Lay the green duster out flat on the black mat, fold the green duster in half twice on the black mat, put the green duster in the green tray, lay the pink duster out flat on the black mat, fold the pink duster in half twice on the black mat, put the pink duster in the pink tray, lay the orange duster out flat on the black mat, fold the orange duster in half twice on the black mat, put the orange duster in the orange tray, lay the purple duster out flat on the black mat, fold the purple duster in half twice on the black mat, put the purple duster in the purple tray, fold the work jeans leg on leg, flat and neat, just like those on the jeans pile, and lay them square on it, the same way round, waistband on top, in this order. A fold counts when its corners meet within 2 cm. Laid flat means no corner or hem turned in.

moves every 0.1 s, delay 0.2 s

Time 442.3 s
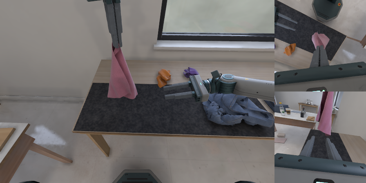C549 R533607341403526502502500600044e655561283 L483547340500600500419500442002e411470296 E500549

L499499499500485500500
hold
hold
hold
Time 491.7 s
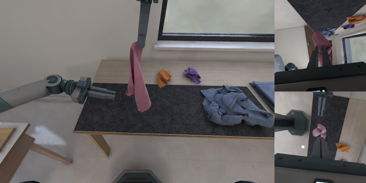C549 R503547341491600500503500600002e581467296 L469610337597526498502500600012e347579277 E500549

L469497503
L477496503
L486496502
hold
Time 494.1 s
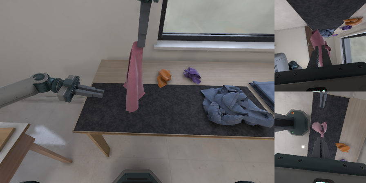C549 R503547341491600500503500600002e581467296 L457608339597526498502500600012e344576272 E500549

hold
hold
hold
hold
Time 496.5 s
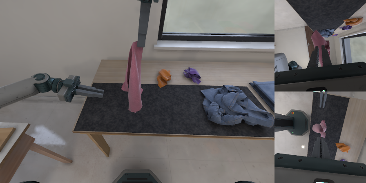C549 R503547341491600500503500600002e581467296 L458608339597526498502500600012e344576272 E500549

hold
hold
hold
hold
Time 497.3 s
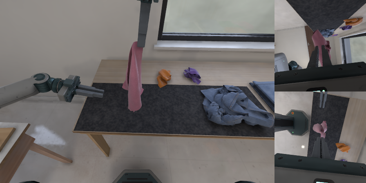C549 R503547341491600500503500600002e581467296 L458608339597526498502500600012e344576272 E500549

hold
hold
hold
hold
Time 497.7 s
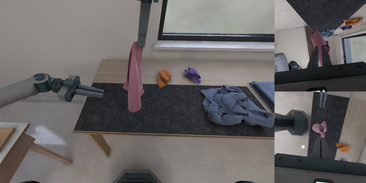C549 R503547341491600500503500600002e581467296 L458608339597526498502500600012e344576272 E500549

hold
hold
hold
hold
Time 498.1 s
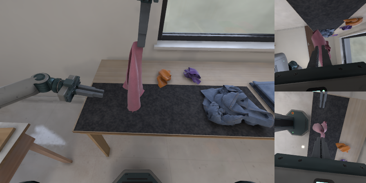C549 R503547341491600500503500600002e581467296 L458608339597526498502500600012e344576272 E500549

hold
hold
L504495502500500500538
L508491506
L512486511
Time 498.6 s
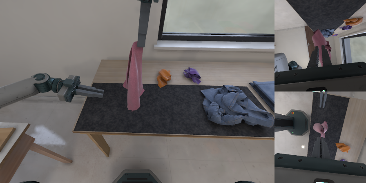C549 R503547341491600500503500600002e581467296 L458608339597526498502500600012e344576272 E500549

L515483514
L516481516
L517481516
L514484513
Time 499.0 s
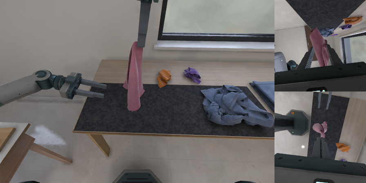C549 R503547341491600500503500600002e581467296 L461604342597525498503500600050e346576277 E500549

L511488510
L507493506
hold
hold
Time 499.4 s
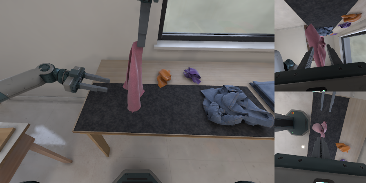C549 R503547341491600500503500600002e581466296 L465600347597526497503500600050e348576281 E500549

hold
hold
hold
hold
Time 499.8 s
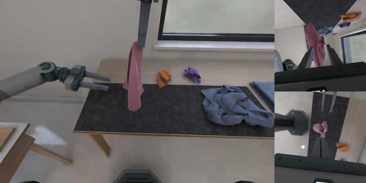C549 R503547341491600500503500600002e581466296 L465600347597525498502500600050e349576282 E500549

hold
hold
hold
hold
hold
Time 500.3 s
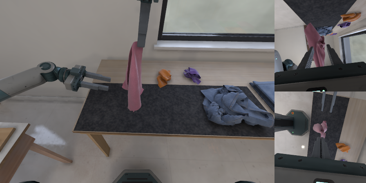C549 R503547341491600500503500600002e581466296 L465600347597525498502500600050e349576282 E500549

hold
hold
hold
hold
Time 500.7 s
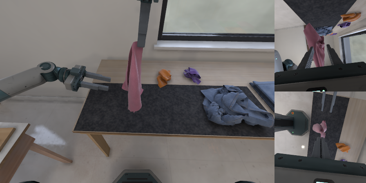C549 R503547341491600500503500600002e581466296 L465600347597525498502500600050e349576282 E500549

hold
R501500499500504500500
R501500499499509500500e492497496
R502500499499516499500 Le500497502
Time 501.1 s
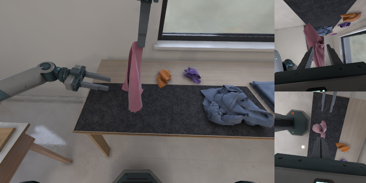C549 R503547341491600500504500600002e581466296 L465600347597525498502500600050e349576282 E500549

R502499499499520498500e491496496
R502498499499523498500e494499500 L501498499
R503498499499525498500
R503499500499525498500e496501502
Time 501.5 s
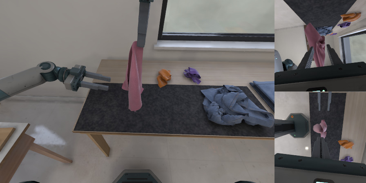C549 R503546341493600500523501597002e579464294 L465599347597525498502500600050e349575282 E500549

R503499500499526498500e497501504
R503499499500525498500
R503499499499525498500e496501503
R502499498499525498500e496502504
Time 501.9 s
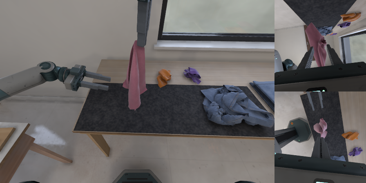C549 R504546341495600501548502587002e577464294 L465599347597525498502500600050e349575282 E500549

R502499498499526499500
R502499499499526498500
R502499499499525498500e492499501
R502499499499525498500e494502504
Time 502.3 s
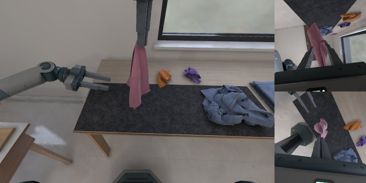C549 R504546341497600501571501571002e576464294 L465599347597525498502500600050e349575282 E500549

R502499498499525499500
R502499498499525499500e497504505
R502499498498525499500e499505507
R502499498497525500500
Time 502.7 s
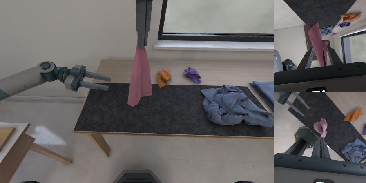C549 R505546341499600500587501549002e575464294 L465599347597525498502500600050e349575282 E500549

R502499499497525500500
R501499499496525500500e497503505
R501499499497525500500e499505508
R500499499497525500500
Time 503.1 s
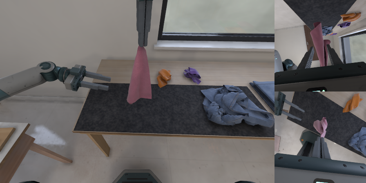C549 R505546341499600497597502523002e574464295 L465599347597525498502500600050e349575282 E500549

R501499499497525500500
R501499499496525501500e500504505
R501499498496525501500e503506507
R502499499497525500500
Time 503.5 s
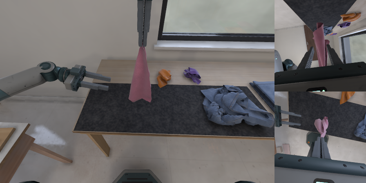C549 R505546340498600494600502496002e574465296 L465599347597525498502500600050e349575282 E500549

R502499499497525500500
R501499499497526500500e502504504
R501499498497526500500e505506507
R501499498496525501500
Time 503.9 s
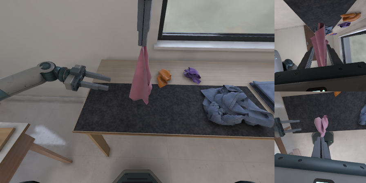C549 R505546340495599491595502469002e575465296 L465599347597525498502500600050e349575282 E500549

R501499499496525502500
R501500499496525503500e510505504
R501499498496525504500e515507505
R501499498496524505500
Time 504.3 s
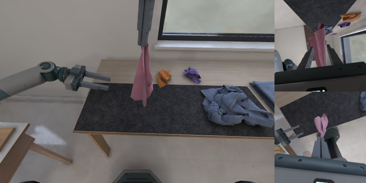C549 R505546340491599488583501444002e577467297 L465599347597525498502500600050e349575282 E500549

R501499498496524506500
R502499498496524506500e518505500
R502499498496524506500e520507501
R502499498496524506500
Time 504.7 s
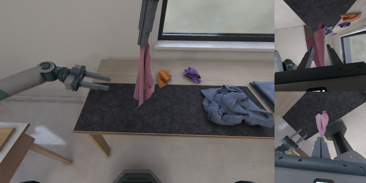C549 R504546339482598488565502424002e583468297 L465599347597525498502500600050e348575282 E500549

R502499499496525506500
R502498499496525506500e518503497
R502499498496524505500e519506499
R502499498497520504500
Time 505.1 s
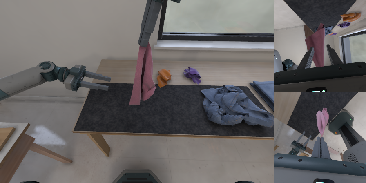C549 R504546339473596489542502409002e589468295 L465599347597525498502500600050e348575282 E500549

R501500498498515503500
R501499499499509502500
hold
hold
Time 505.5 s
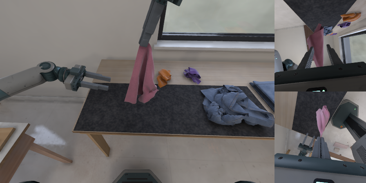C549 R504546339468594492525500403002e593469294 L465599347597525498502500600050e348575282 E500549

hold
hold
hold
hold
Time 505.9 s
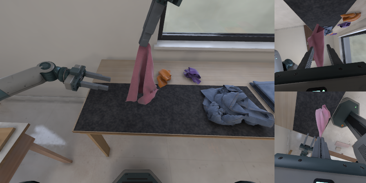C549 R504546339467594492523500403002e593469294 L465599347597525498502500600050e348575282 E500549

hold
hold
hold
hold
